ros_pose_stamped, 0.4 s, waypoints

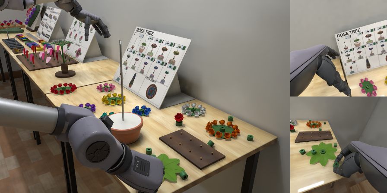R 403 -394 24, 21 39 -90, 81 -58 -7, 3, tips 15 33 125, 21 58 126, 5 44 67, -12 41 60, -27 39 54. L 650 380 232, 7 -37 -93, -99 -10 -4, 96, tips 15 12 123, 26 -105 124, 5 -106 125, -16 -106 122, -40 -102 103. Base. Camera 116 -821 468, 51 76 -39, 83 -56 0
right_pose: {position: {x: 0.4031, y: -0.3936, z: 0.0240}, orientation: {x: -0.870, y: -0.437, z: -0.186, w: 0.132}}
right_gripper: {position: 0.0033}
right_thumb: {thumb_x: 0.0146, thumb_y: 0.0328, thumb_z: 0.1246}
right_index: {index_x: 0.0214, index_y: 0.0584, index_z: 0.1262}
right_middle: {middle_x: 0.0050, middle_y: 0.0439, middle_z: 0.0668}
right_ring: {ring_x: -0.0115, ring_y: 0.0411, ring_z: 0.0598}
right_little: {little_x: -0.0275, little_y: 0.0390, little_z: 0.0535}
left_pose: {position: {x: 0.6500, y: 0.3804, z: 0.2324}, orientation: {x: 0.725, y: -0.661, z: 0.153, w: 0.114}}
left_gripper: {position: 0.0960}
left_thumb: {thumb_x: 0.0150, thumb_y: 0.0120, thumb_z: 0.1231}
left_index: {index_x: 0.0259, index_y: -0.1055, index_z: 0.1244}
left_middle: {middle_x: 0.0050, middle_y: -0.1062, middle_z: 0.1253}
left_ring: {ring_x: -0.0161, ring_y: -0.1063, ring_z: 0.1217}
left_little: {little_x: -0.0397, little_y: -0.1021, little_z: 0.1032}
base: {forward: 0.0000, left: 0.0000, turn_left: 0.000}

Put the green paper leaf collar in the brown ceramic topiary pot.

right_pose: {position: {x: 0.4042, y: -0.3911, z: 0.0199}, orientation: {x: -0.887, y: -0.451, z: -0.088, w: 0.043}}
right_gripper: {position: 0.0000}
right_thumb: {thumb_x: 0.0172, thumb_y: 0.0403, thumb_z: 0.1226}
right_index: {index_x: 0.0204, index_y: 0.0504, index_z: 0.1236}
right_middle: {middle_x: 0.0050, middle_y: 0.0439, middle_z: 0.0667}
right_ring: {ring_x: -0.0115, ring_y: 0.0421, ring_z: 0.0587}
right_little: {little_x: -0.0270, little_y: 0.0383, little_z: 0.0542}
left_pose: {position: {x: 0.6501, y: 0.3807, z: 0.2325}, orientation: {x: 0.725, y: -0.661, z: 0.153, w: 0.114}}
left_thumb: {thumb_x: 0.0150, thumb_y: 0.0119, thumb_z: 0.1231}
left_index: {index_x: 0.0259, index_y: -0.1054, index_z: 0.1244}
